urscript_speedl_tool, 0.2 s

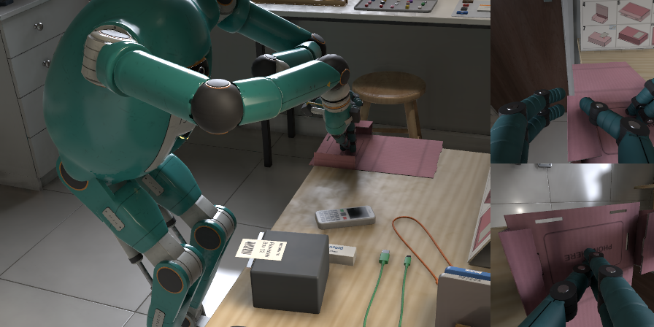R 172 708 1362, 15 93 32, 38 -36 85, 0, tips 0 21 144, 12 24 158, -12 23 157. L 208 663 1486, 86 36 -36, -41 8 -91, 17, tips 0 18 145, 12 -17 147, -12 -17 146. Base. Camera 725, -4 47 88, 100 8 0

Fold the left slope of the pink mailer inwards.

speedl(in_tool([0.000, 0.000, 0.000, 0.00, 0.00, 0.00]), a=5) # right
rq_move(255) # right
set_thumb([0.000, 0.000, 0.000]) # right
set_index([0.000, 0.000, 0.000]) # right
set_middle([0.000, 0.000, 0.000]) # right
speedl(in_tool([-0.029, 0.018, 0.000, 0.08, -0.08, 0.01]), a=5) # left
rq_move(219) # left
set_thumb([0.000, 0.000, 0.000]) # left
set_index([0.000, 0.000, 0.000]) # left
set_middle([0.000, 0.000, 0.000]) # left
set_base([0.000, 0.000, 0.00])
